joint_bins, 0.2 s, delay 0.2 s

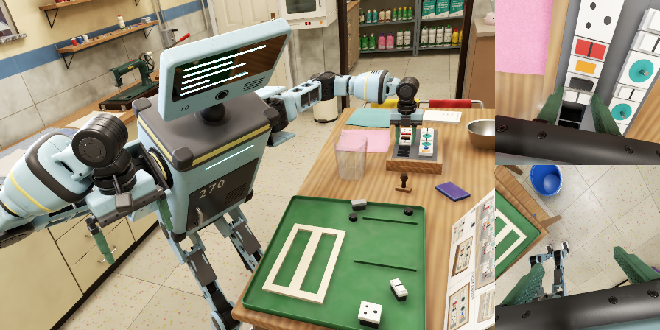R joints 163 68 -95 111 -60 116 -130, 380 -359 337, 0 0 -100, 0 -100 0, 110. L joints 128 106 -99 85 88 -88 -84, 283 720 62, 0 0 -100, 89 45 0, 44. Torso joints 365. Base. Camera 972 -484 757, -73 49 -48, 62 77 -16

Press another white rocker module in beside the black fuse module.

128 128 128 128 128 128 128 255 128 128 128 128 128 128 128 134 128 128 128 128
